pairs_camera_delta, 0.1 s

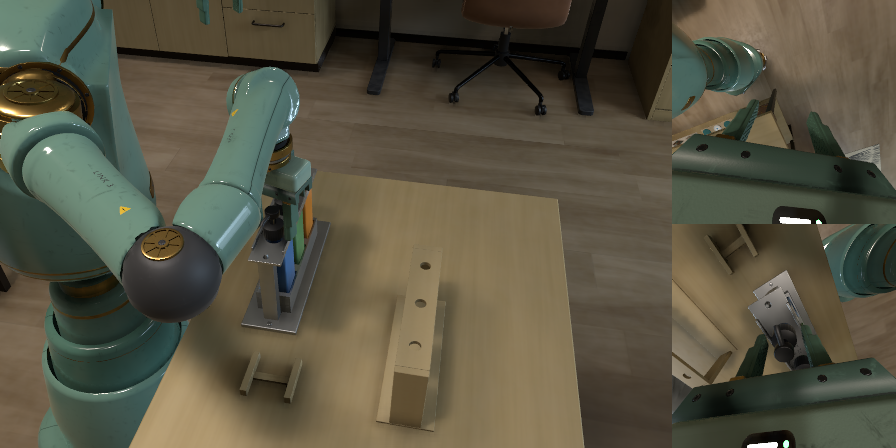R -93 1 932, 0 76 65, -89 -30 35, 47. L -222 -412 1211, -9 69 72, 71 -46 53, 68. Base. Camera 776, 0 -75 -66

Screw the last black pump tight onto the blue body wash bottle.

R: position x=+0 y=-1 z=-1 rotation rx=+0.0 ry=-0.1 rz=-0.5 | L: position x=+0 y=+0 z=+0 | base forward=+0 left=+0 turn_left=+0.0
